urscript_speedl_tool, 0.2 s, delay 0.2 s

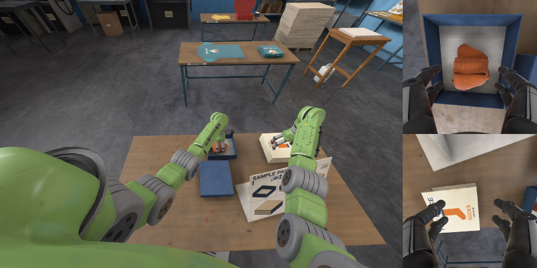R 470 656 420, 3 100 6, -100 3 5, 90, tips 18 -53 147, 18 53 147, -18 53 147, -18 -53 147. L 121 762 506, 12 99 8, 4 8 -100, 106, tips 18 61 147, 18 -61 146, -18 -61 146, -18 60 147. Base. Camera 837, 0 79 61, 100 0 0

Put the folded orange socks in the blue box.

speedl(in_tool([-0.002, 0.000, 0.001, 0.00, 0.00, 0.00]), a=5) # right
rq_move(73) # right
set_thumb([0.000, 0.000, 0.000]) # right
set_index([0.000, 0.000, 0.000]) # right
set_middle([0.000, 0.000, 0.000]) # right
set_ring([0.000, 0.000, 0.000]) # right
speedl(in_tool([-0.017, -0.001, -0.050, 0.04, -0.08, -0.67]), a=5) # left
rq_move(40) # left
set_thumb([0.000, 0.000, 0.000]) # left
set_index([0.000, 0.000, 0.000]) # left
set_middle([0.000, 0.000, 0.000]) # left
set_ring([0.000, 0.000, 0.000]) # left
set_base([0.000, 0.000, 0.00])
